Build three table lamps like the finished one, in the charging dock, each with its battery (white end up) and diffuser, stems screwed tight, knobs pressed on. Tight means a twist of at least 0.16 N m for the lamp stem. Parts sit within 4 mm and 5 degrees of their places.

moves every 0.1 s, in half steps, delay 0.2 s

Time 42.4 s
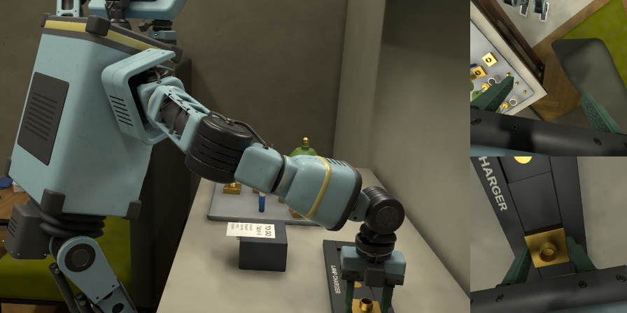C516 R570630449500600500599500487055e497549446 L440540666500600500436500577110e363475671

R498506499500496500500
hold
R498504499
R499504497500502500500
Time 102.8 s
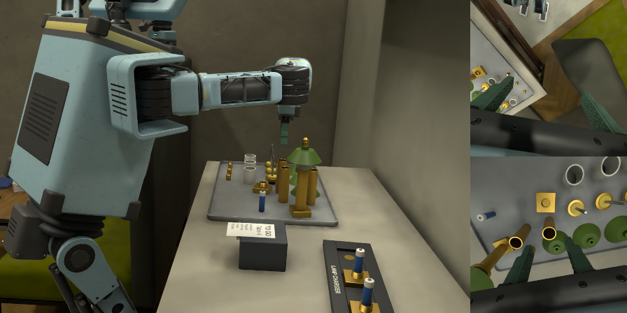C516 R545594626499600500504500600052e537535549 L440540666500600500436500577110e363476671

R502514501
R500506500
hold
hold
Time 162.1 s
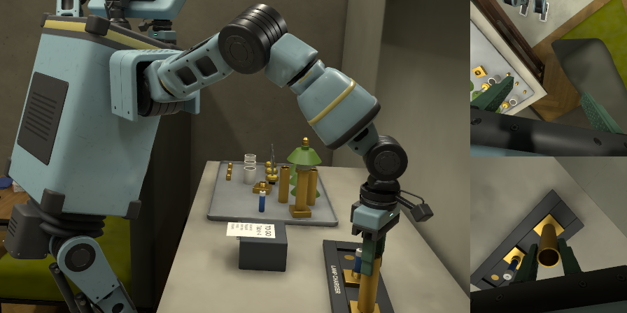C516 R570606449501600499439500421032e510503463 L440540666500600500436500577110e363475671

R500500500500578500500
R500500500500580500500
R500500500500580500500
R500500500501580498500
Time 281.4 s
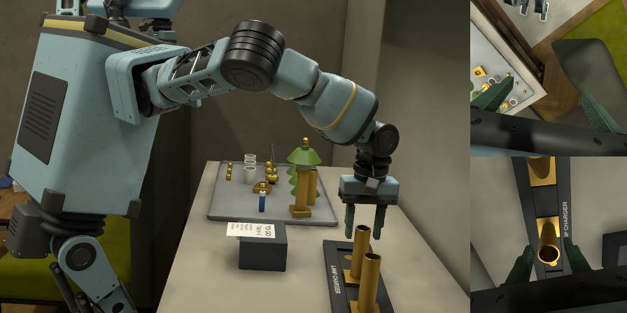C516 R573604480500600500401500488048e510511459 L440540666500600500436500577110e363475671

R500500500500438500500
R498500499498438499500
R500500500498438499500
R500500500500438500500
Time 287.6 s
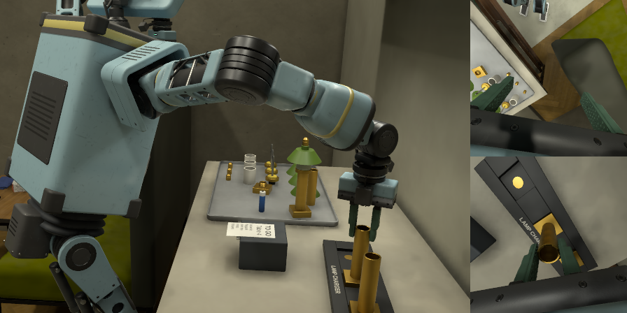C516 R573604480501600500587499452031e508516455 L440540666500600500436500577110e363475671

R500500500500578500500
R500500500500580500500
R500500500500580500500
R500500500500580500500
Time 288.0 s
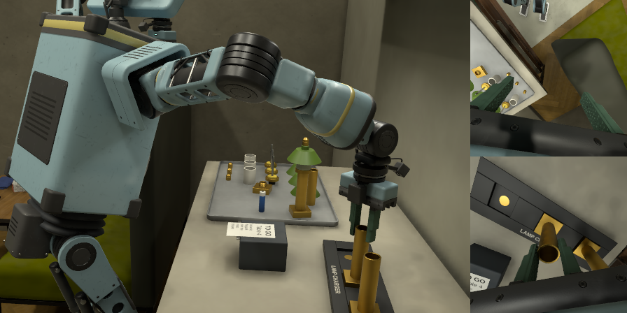C516 R573604480501600500549499413031e508515456 L440540666500600500436500577110e363475671

R500500500500580500500
R500500500500580500500
R500500500500580500500
R500500500500580500500
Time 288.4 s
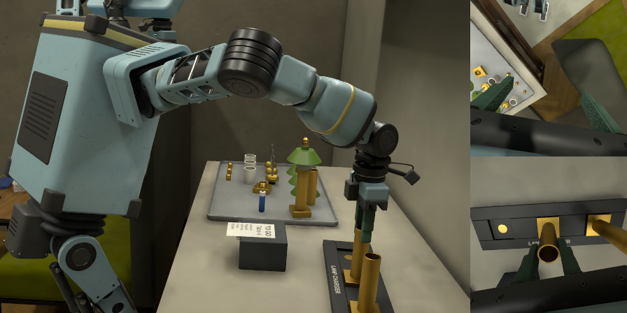C516 R573604480500600500491500400031e509513457 L440540666500600500436500577110e363475671

R500500500500580500500
R500500500500580500500
R500500500500580500500
R500500500500580500500
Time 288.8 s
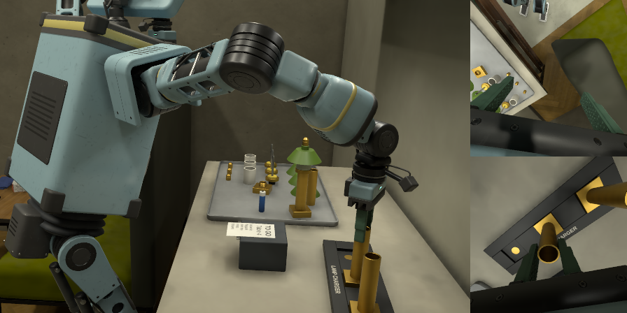C516 R573604480500600500436500423031e510511459 L440540666500600500436500577110e363475671

R500500500500580500500
R500500500500580500500
R500500500500578500500
R500500500500580500500
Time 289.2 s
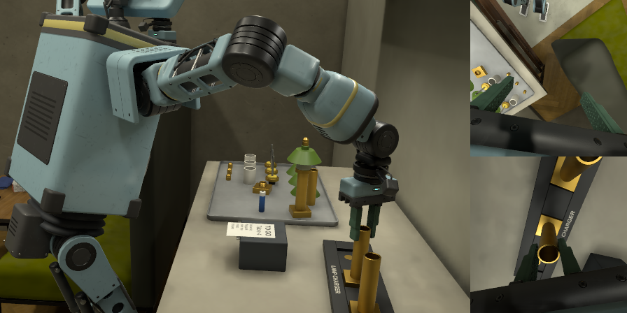C516 R573604480500600500404500472031e511508461 L440540666500600500436500577110e363475671

R500500500500580500500
R500500500500580500500
R500500500500566500506
R500500500500480500500
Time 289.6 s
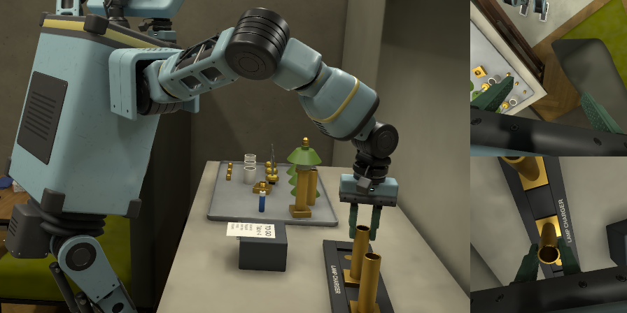C516 R573604480500600500405500530031e512504464 L440540666500600500436500577110e363475671

R500500500500456500506
hold
hold
hold
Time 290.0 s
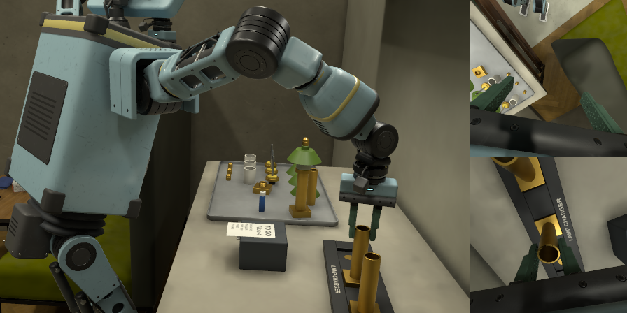C516 R573604480500600500403500522031e512505464 L440540666500600500436500577110e363475671

R500500500500500500517
hold
hold
hold
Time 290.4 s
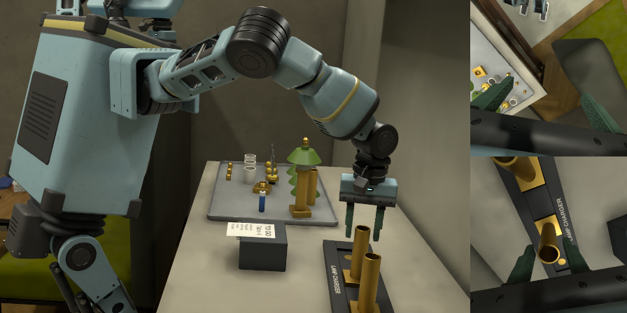C516 R573604480500600500403500522048e512505464 L440540666500600500436500577110e363475671

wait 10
R500500500500492500500
R500500500500470500500
R500500500500448500500
R500500500500438500500
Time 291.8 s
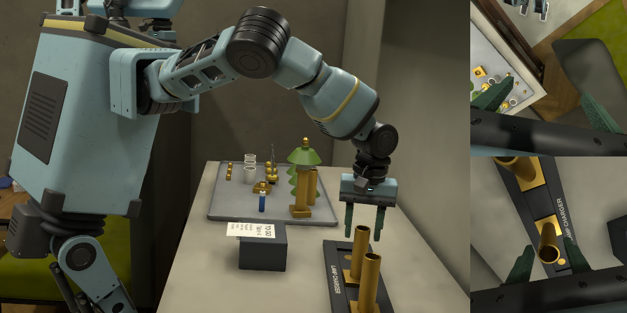C516 R573604480500600500402500517048e512505463 L440540666500600500436500577110e363475671

R500500500500438500500
R500500500500438500500
R501500498500438500500
R501500498500438500500
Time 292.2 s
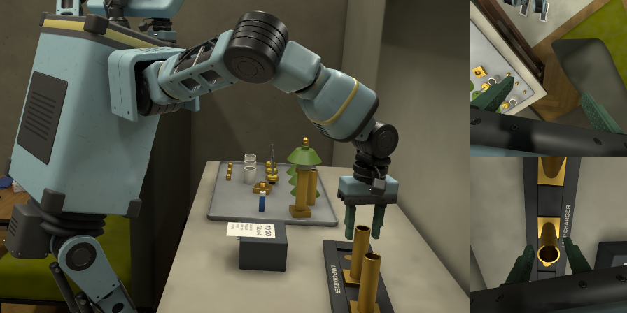C516 R573604480500600500404500473048e511508461 L440540666500600500436500577110e363475671

R500500500500438500500
R500500500498446499500
R502500501500470500500
R500500500500492500500
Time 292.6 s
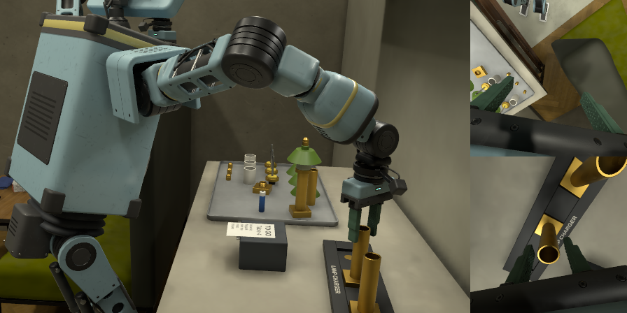C516 R573604480500600500426500432048e510509460 L440540666500600500436500577110e363475671

hold
R500500500
hold
hold
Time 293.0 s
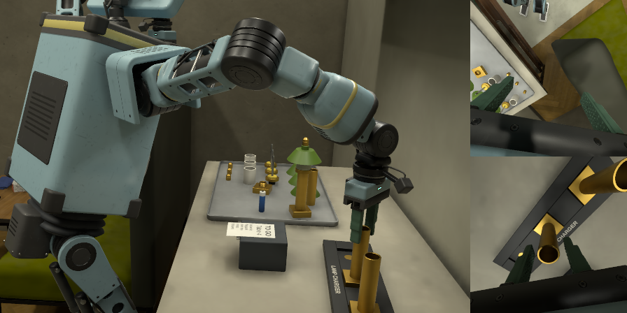C516 R573604480500600499432500427048e510509460 L440540666500600500436500577110e363475671

hold
R500500500500500500496
hold
R500500500500500500496
hold
R500500500500500500496
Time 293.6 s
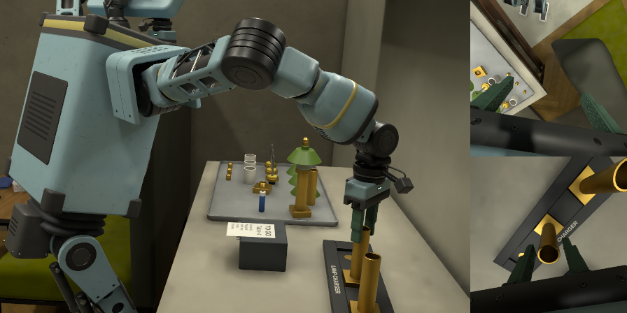C516 R573604480500600499432500427040e510510460 L440540666500600500436500577110e363475671

hold
R500500500500500500496
hold
R500500500500500500496
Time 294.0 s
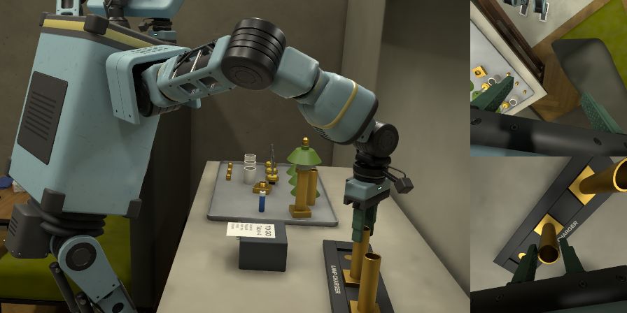C516 R573604480500600499432500427032e510510460 L440540666500600500436500577110e363475671

hold
R500500500500500500496
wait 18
R500500500500502500500
R500500500500510500500
R500500500500518500500
R500500500500522500500
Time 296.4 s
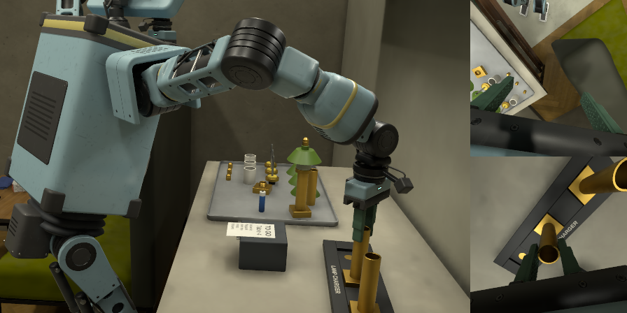C516 R573604480500600499430500429031e510509460 L440540666500600500436500577110e363475671

R500500500500524500500
R500500500500524500500
R500500500500520500500
R500500500500516500500
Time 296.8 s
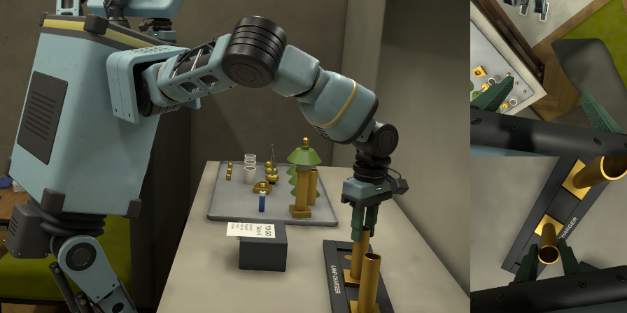C516 R573604480500600499419500441032e511509460 L440540666500600500436500577110e363475671

R500500500500510500500
R500500500500508500500
R500500500500508500500
R500500500500508500500
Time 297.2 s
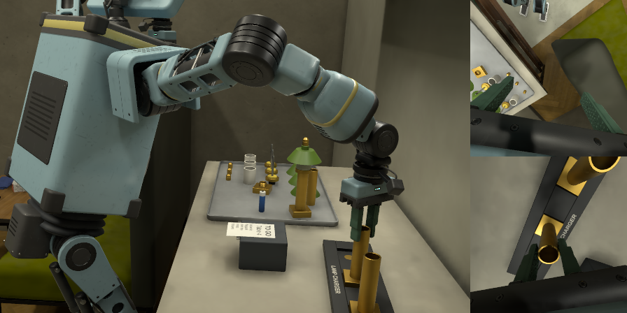C516 R573604480500600499414500448032e511508461 L440540666500600500436500577110e363475671

R500500500500508500500
R500500500500508500500
R500500500500508500500
R500500500500510500500
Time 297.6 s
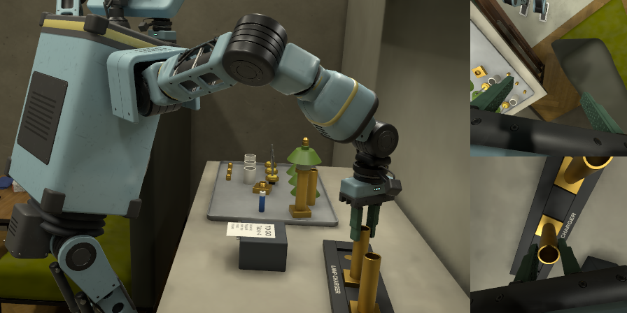C516 R573604480500600499412500453031e511508461 L440540666500600500436500577110e363475671

R500500500500514500500
R500500500500520500500
R500500500500522500500
R500500500500522500500
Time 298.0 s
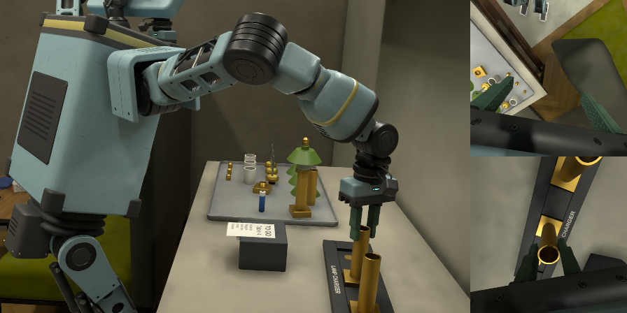C516 R573604480500600499407500463031e511507462 L440540666500600500436500577110e363475671

R500500500500522500500
R500500500500498500500
hold
hold
